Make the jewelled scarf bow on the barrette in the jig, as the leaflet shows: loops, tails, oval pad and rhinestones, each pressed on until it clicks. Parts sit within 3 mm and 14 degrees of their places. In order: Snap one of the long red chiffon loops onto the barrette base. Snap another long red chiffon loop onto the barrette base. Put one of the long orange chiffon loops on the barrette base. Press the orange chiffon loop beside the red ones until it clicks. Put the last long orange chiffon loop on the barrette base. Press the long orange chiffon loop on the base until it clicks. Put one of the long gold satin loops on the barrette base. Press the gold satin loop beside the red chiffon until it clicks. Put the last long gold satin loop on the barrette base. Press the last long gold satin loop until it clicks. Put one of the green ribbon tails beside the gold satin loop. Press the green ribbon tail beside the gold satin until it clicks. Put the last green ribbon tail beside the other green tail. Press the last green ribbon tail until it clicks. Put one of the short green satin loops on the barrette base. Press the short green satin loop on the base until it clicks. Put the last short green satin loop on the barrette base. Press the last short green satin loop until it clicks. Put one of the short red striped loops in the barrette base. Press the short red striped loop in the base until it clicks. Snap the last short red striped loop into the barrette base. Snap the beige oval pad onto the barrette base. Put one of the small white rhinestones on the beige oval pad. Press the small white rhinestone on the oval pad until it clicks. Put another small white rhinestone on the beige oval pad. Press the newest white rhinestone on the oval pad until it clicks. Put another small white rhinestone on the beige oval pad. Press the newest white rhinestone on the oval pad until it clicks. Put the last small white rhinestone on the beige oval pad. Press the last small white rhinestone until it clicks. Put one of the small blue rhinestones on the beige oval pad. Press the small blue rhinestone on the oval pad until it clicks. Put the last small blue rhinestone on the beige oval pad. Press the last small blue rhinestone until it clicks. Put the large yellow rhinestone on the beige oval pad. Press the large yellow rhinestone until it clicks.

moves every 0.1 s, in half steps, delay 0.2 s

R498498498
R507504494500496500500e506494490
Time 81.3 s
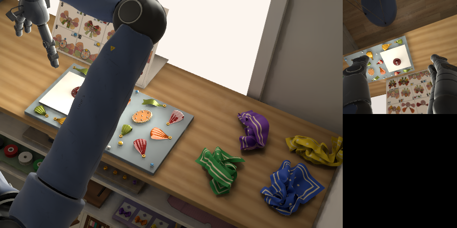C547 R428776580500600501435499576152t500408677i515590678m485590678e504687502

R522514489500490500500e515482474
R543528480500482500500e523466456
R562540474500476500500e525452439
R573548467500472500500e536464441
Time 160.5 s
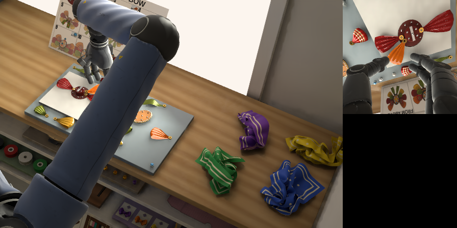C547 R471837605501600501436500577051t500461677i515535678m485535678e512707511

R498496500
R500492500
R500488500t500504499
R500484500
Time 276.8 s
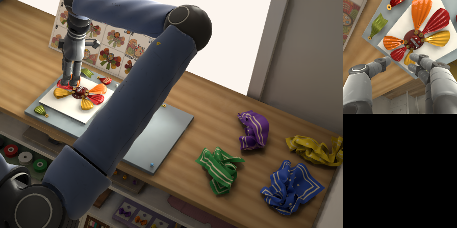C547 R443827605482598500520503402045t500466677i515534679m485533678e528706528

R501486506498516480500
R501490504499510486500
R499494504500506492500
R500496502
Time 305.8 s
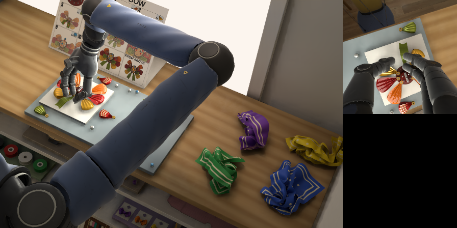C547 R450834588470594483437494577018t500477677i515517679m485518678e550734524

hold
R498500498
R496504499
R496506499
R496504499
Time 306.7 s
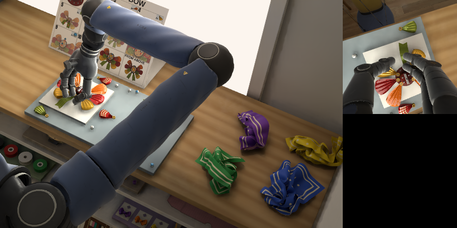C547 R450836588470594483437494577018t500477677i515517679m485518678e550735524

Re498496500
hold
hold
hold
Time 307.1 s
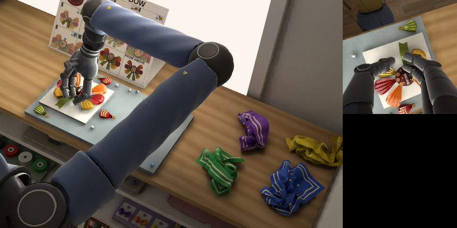C547 R450836588470594483437494577018t500477677i515517679m485518678e550734524

hold
R498498498
R497500497
hold
R498500498
hold
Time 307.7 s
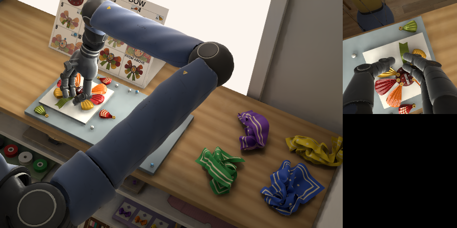C547 R450836588470594483437494577018t500477677i515517679m485518678e550735524

hold
hold
hold
hold
R496500501
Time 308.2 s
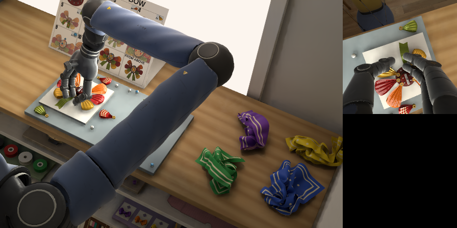C547 R450836588470594483437494577018t500477677i515517679m485518678e550735524

hold
R498500498
Rm500501500
hold
hold
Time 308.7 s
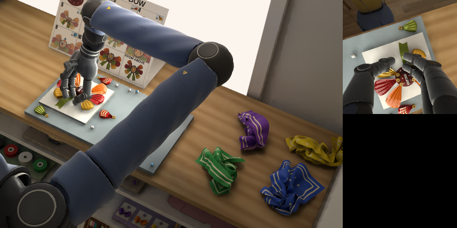C547 R450836588470594483437494577018t500477677i515517679m485517678e550735524

hold
R498494498
R498488498
R496480499
R493474495
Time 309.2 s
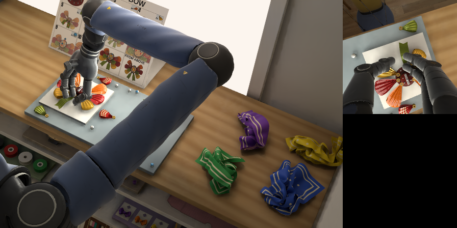C547 R450835588470594483437494577018t500477677i515517679m485518678e550734524

R490470492
R490470492
R493478495
hold
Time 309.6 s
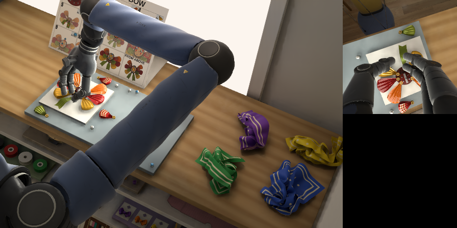C547 R449830586470594483437494577018t500477677i515517679m485518678e550732523

hold
hold
R504496499502492500500t500496500i500509499m500508500
R510494500502484502500
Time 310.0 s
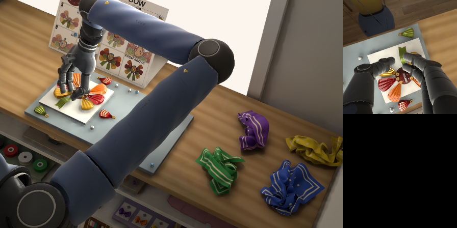C547 R449829586470594483437494577018t500477677i515517679m485518678e550731523

R519492502505476503500t500497500
R525494503505468503500i500503500e493476495
R527492502507464503500
R526488505507462503500e481452496
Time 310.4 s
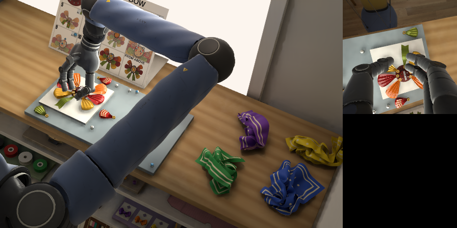C547 R453828587471594480425490565030t500473677i515525678m485525678e549728522

R528488506507462503500e474438494
R526488506507464503500
R528490504507464503500
R528490504507464503500e483468498
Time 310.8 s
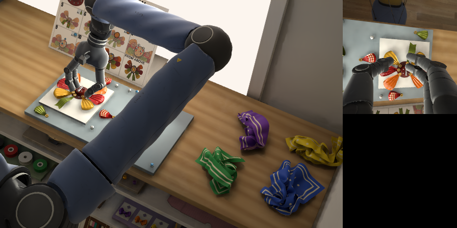C547 R459826588474594477410485541030t500473677i515526678m485526678e545717520

R528492504507464503500
R525492503507462503500
R530494504507464503500
R534494505507464503500
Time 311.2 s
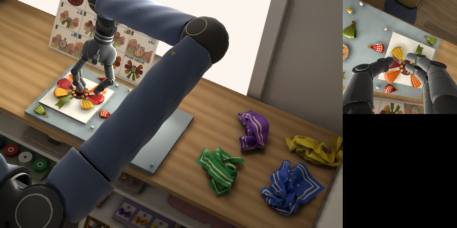C547 R466825589478594476403481514030t500473677i515526678m485526678e542711520

R536494504507464503500
R535496502507462503500e483472496
R535498502507462503500
R536496504507464503500e492488500
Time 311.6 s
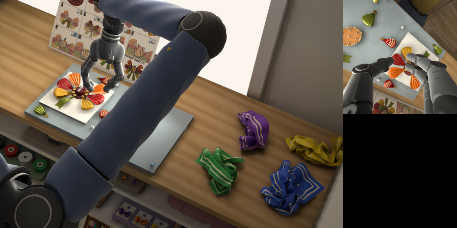C547 R474824590482595475404478486030t500473677i515526678m485526678e540705518

R536498504507464503500
R538498504507464503500
R537498502506462501500
R535498502507462503500
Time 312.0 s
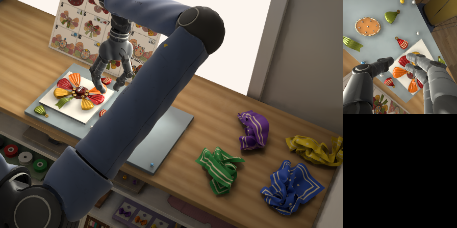C547 R483824591486596475412476459030t500473677i515526678m485526678e539702517

R534498505507464503500
R538500504509464502500
R536500504509464502500
R538500504507464503500
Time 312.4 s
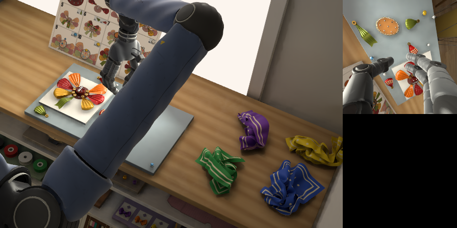C547 R491825592490597477427477435030t500473677i515526678m485526678e538698515

R536498504507464503500
R536500504507464503500e507502494
R536500504507464503500e515510495
R536502504507462503500e525522494
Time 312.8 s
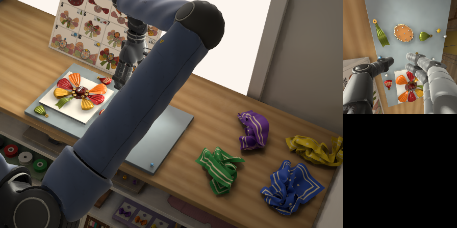C547 R500825593494598480448479417030t500473677i515526678m485526678e538696512

R536500504507462503500
R535502502507464503500e516508490
R533506503507464503500e526522490
R533512501507464503500e533530491
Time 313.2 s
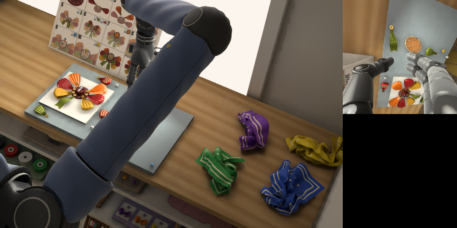C547 R508826594496598483474483405030t500473677i515526678m485526678e542698510

R529514502507470503500
R523512501504476501500
R515508501504482501500
R507504503502490500500
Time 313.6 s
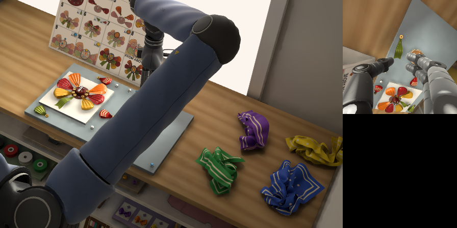C547 R515829595497599486497486401030t500473677i515526678m485526678e547701508

R502500500502496500500
hold
hold
hold
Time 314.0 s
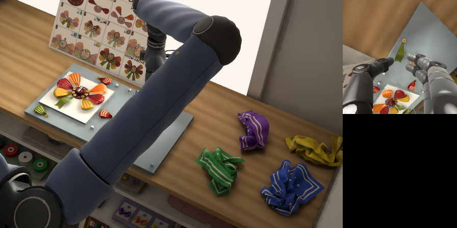C547 R516830595498599488502488401030t500473677i515526678m485526678e548701507

R498498500
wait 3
R498500498
R498504498500504500500
R499510496502508500500
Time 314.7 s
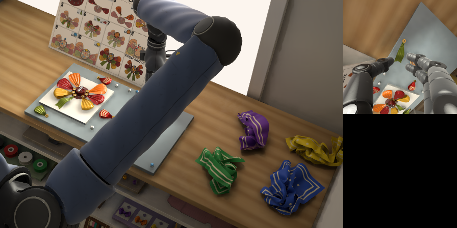C547 R517830595498599488502488401030t500473677i515526678m485526678e548701507

R499516496502508500500
R499518496502506500500
R498518498502504498500e516532507
R496518499
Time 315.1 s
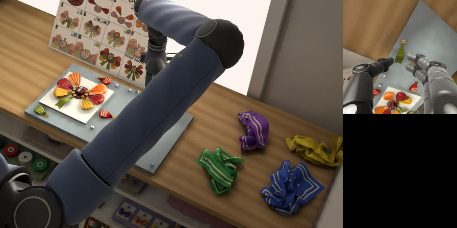C547 R517833595497599489497488401030t500473677i515526678m485526678e550704507

R498518498500502500500e518536506
R498514498
R498512498
R496506499
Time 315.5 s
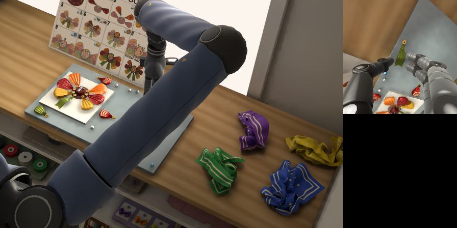C547 R517838595498599489495489401030t500473677i515526678m485526678e554710507

R496502501
hold
hold
R498498498
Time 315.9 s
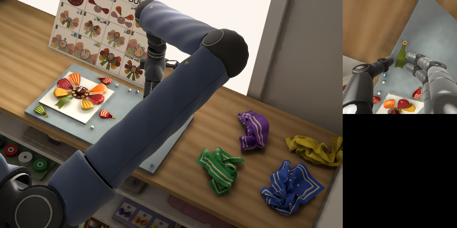C547 R517840595498599489495489401030t500473677i515526678m485526678e554711508

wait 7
Rt500506500i500495500m500495500
hold
Rt500506500i500495500m500495500
Rt500506500i500495500m500495500
Rt500505500i500495500m500495500
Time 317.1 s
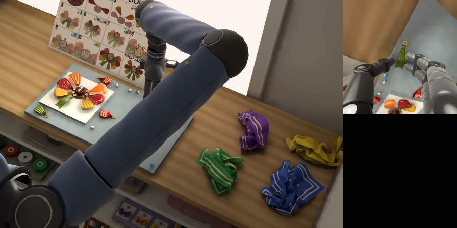C547 R517840595498599489495489401021t500478677i515522678m485522678e554711508

Rt500506500i500495500m500495500
Rt500500499i500494500m500495500
R498498498i500494500m500495500
Rt500504499i500498499m500498499
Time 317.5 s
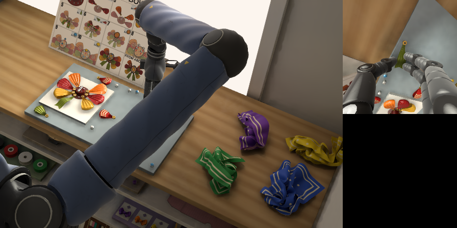C547 R517839595498599489495489401013t500482677i515518679m485517678e554711508

Rt500508498i500496498m500497498
Rm500497498
Ri500495498m500495498
hold
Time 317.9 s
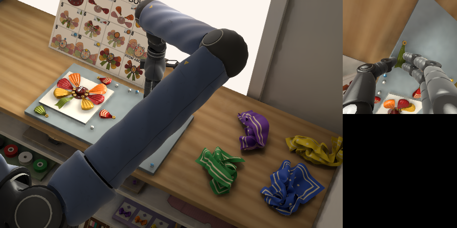C547 R517839595498599489495489401012t500483677i515518679m485517678e553711508

hold
R498496498
R498492500
R498486500
R498482498
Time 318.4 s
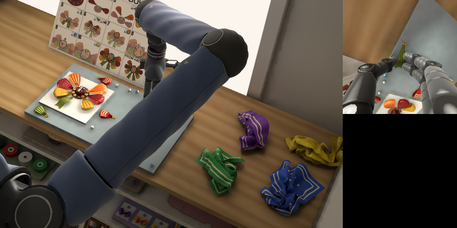C547 R517839595498599489495489401012t500483677i515518679m485517678e554711508

R498474498
R496464499500498500500
R487450499500492500500
R475444497498484500500
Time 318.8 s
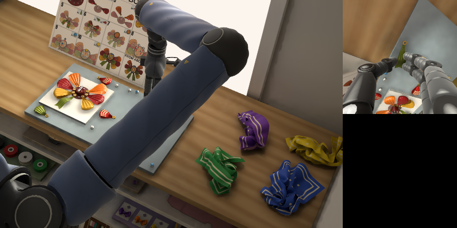C547 R517834595498599489496489401012t500483677i515518679m485517678e553708506

R462458494498474500500
R453476490496468501500
R448488489497466503500
R449488491497464503500
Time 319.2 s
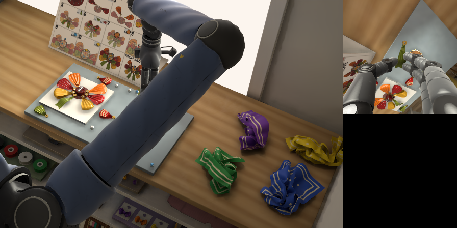C547 R510826593499599488513488402012t500483677i515518679m485517678e548702507

R450488489497464503500e469480515
R448488489497466503500
R448488489498466502500
R449488491498464502500
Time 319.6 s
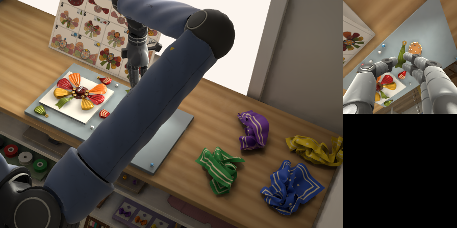C547 R499824591501599485539486409012t500483677i515518679m485517678e542697510

R448488489497464503500
R448488489497466503500
R450490489497466503500
R450492489497464503500
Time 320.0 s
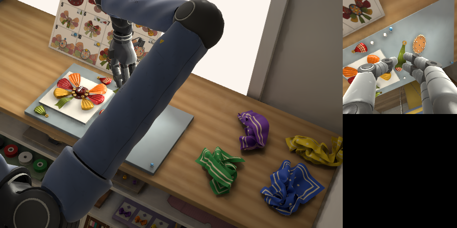C547 R489822589503599484562486423012t500483677i515518679m485517678e535693512

R448494489498466502500
R448496489498466502500e465484516
R450496489497464503500
R449496491497464503500
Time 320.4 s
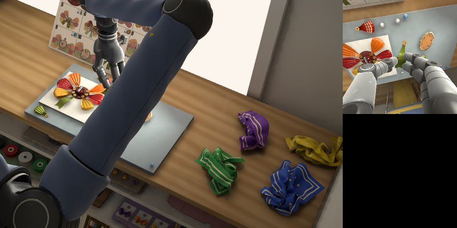C547 R479821587506598484580486442012t500483677i515518679m485517678e528689515

R449498491498466502500
R449498491498466502500
R448498489497466503500
R448498489497464503500
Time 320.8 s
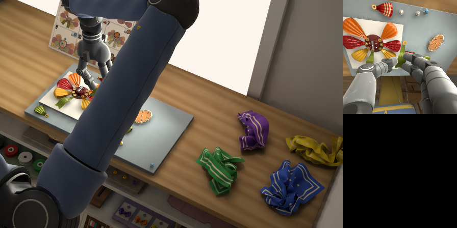C547 R468821585509598484593486465012t500483677i515518679m485517678e520686518

R449500491498464502500
R449502491498466502500
R449508491497466503500e461494517
R453516490497468503500
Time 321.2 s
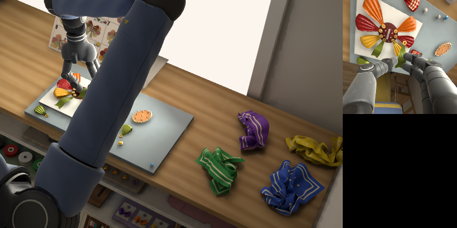C547 R458821583511598484599487491012t500483677i515518679m485517678e512684521

R468530493498478502500
R485540495
R497534497
R498520498
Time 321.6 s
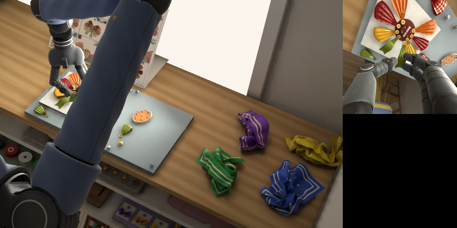C547 R451828582513598485599488508012t500483677i515518679m485517678e507685525

R498506498
hold
hold
R496498501500498500500
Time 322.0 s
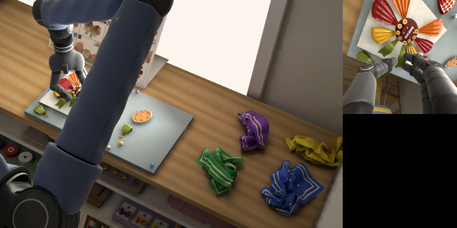C547 R451831582512598485599489507012t500483677i515518679m485517678e507687527

hold
hold
hold
R500500498
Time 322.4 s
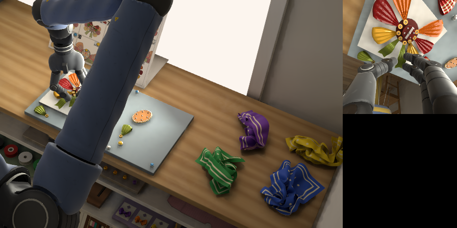C547 R451831582512598485599489508012t500483677i515518679m485517678e507687527

R502504500500502502500
R502508500499502504500
R502508502
R502506502498500502500
R498502500
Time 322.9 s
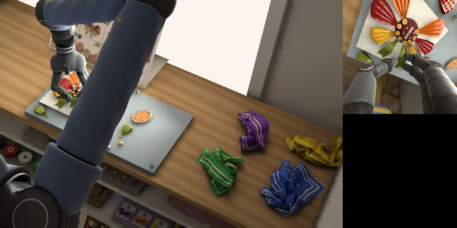C547 R452832582510598484599491507012t500483677i515518679m485517678e510689527

R498500498
hold
hold
hold
hold
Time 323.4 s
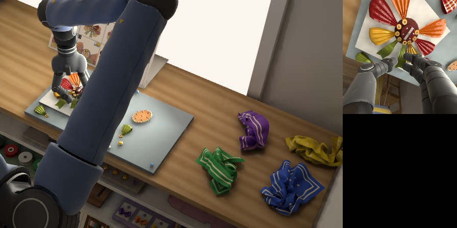C547 R452833582509598484599492507012t500483677i515518679m485517678e510690527

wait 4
R498500498
hold
R496502499
R496502499
R496502499
R498502498
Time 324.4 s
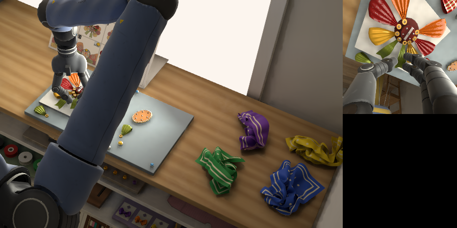C547 R452834582509598484599492507012t500483677i515518679m485517678e510690528

R498502498
Ri500496498m500495498
R498500498
R498500498
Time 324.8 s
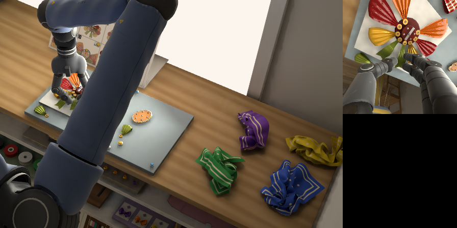C547 R452834582510598484599492507012t500483677i515518678m485517678e510690528

hold
hold
hold
hold
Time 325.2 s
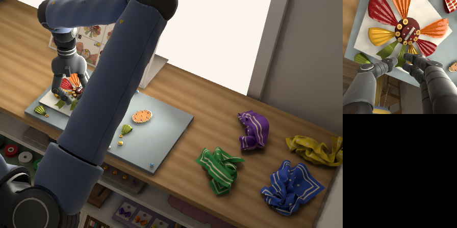C547 R452835582510598484599492507012t500483677i515518678m485517678e510691528

hold
hold
hold
R498500498
hold
